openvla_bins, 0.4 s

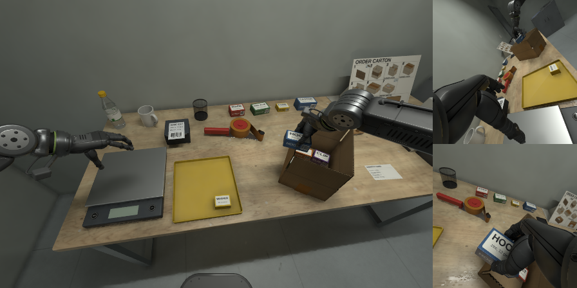R 275 -19 575, -26 70 67, 29 -60 74, 44, tips 12 9 104, 18 66 105, 4 66 105, -10 66 102, -23 64 92. L -301 38 509, 21 52 82, -79 59 -17, 81, tips 13 10 103, 18 -89 104, 3 -90 105, -10 -90 102, -23 -88 86. Base. Head 0 49. Camera 1540, 0 -66 -75

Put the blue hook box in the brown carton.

178 112 138 125 137 141 93 129 128 128 128 128 128 128 128 128 128 128 128 128 128 128 128 128 128 128 128 128 255 128 128 128 128 128 128 128 128 128 128 128 128 128 128 128 128 128 128 128 128
